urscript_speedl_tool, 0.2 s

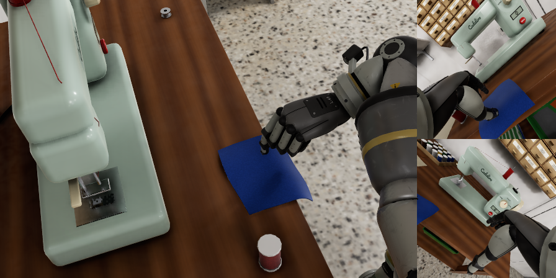R 1 417 687, 0 100 0, -96 0 -28, 81, tips 13 -10 103, 18 89 104, 3 90 105, -11 90 102, -24 88 86. L 37 598 457, -40 91 -11, 88 41 25, 22, tips 13 -15 105, 12 -63 106, 5 -37 62, -8 -34 56, -18 -33 50. Camera 1520, -9 77 63, 99 12 0

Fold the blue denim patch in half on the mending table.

speedl(in_tool([0.000, 0.000, 0.000, 0.00, 0.00, 0.00]), a=5) # right
rq_move(0) # right
set_thumb([0.000, 0.000, 0.000]) # right
set_index([0.000, 0.000, 0.000]) # right
set_middle([0.000, 0.000, 0.000]) # right
set_ring([0.000, 0.000, 0.000]) # right
set_little([0.000, 0.000, 0.000]) # right
speedl(in_tool([-0.013, 0.026, -0.011, 0.36, -0.03, 0.01]), a=5) # left
rq_move(186) # left
set_thumb([0.000, 0.000, 0.000]) # left
set_index([0.000, 0.000, 0.000]) # left
set_middle([0.000, 0.000, 0.000]) # left
set_ring([0.000, 0.000, 0.000]) # left
set_little([0.000, 0.000, 0.000]) # left
